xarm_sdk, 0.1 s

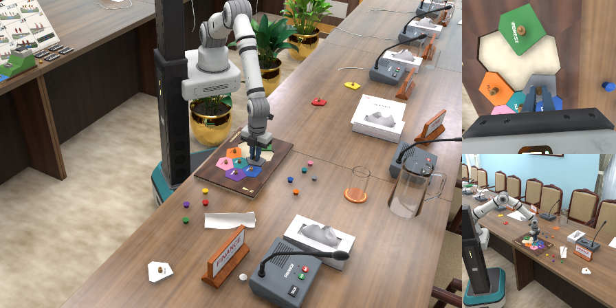R -13 -617 40, 1 0 -100, 58 -81 0, 12. Base. Camera -705 -1874 1105, 34 73 -59, 91 -40 3
arm.set_servo_cartesian([-13.4, -616.5, 39.6, 179.8, -0.3, 35.4])
arm.set_gripper_position(90)
base.move(0.0, 0.0, 0.0)

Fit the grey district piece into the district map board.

arm.set_servo_cartesian([-13.5, -617.6, 35.4, 179.8, -0.3, 35.4])
arm.set_gripper_position(0)
base.move(0.1, 0.0, 0.0)
